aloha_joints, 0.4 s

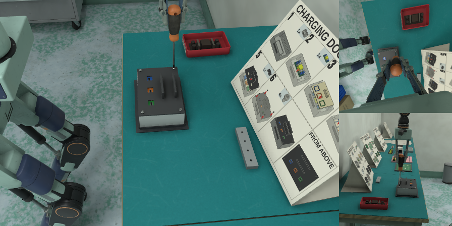R joints -1 21 6 99 -3 60 -90, 510 52 234, 1 -1 -100, 99 16 1, 31. Torso joints 357. Base. Camera 435 -707 687, 6 67 -74, 100 -8 0
[-0.024, 0.364, 0.112, 1.723, -0.058, 1.048, -1.571, 0.22, 0.357, 0.000, 0.000, 0.000]

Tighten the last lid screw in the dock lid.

[-0.155, 0.381, -0.050, 1.707, 0.013, 1.052, -0.676, 0.00, 0.356, 0.000, 0.000, 0.000]
